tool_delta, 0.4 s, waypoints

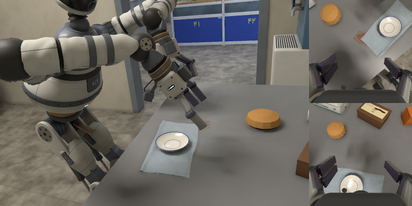R 84 325 612, 57 82 -2, -9 4 -100, 120. L 42 324 843, 27 91 -31, -87 9 -49, 120. Camera 446, -5 42 91, 99 12 0

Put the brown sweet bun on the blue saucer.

R578411563503508502500 L419407471508486494500
